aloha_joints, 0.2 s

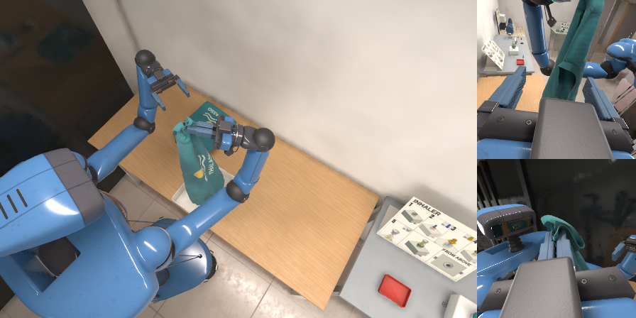R joints 11 78 90 137 -86 -9, 416 -125 1669, -56 80 22, 82 57 0, 7. L joints 9 69 90 111 -103 -20, 516 82 1526, -26 -96 -9, -97 26 0, 94. Torso joints 695. Base. Camera 168 -511 2388, 32 27 -91, 63 -78 0
[0.164, 1.201, 1.577, 1.942, -1.801, -0.342, 1.00, 0.189, 1.357, 1.562, 2.390, -1.509, -0.157, 0.08, 0.695, 0.000, 0.000, 0.000]

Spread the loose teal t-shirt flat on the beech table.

[0.164, 1.200, 1.577, 1.942, -1.801, -0.341, 1.00, 0.189, 1.357, 1.563, 2.391, -1.507, -0.158, 0.07, 0.695, 0.000, 0.000, 0.000]
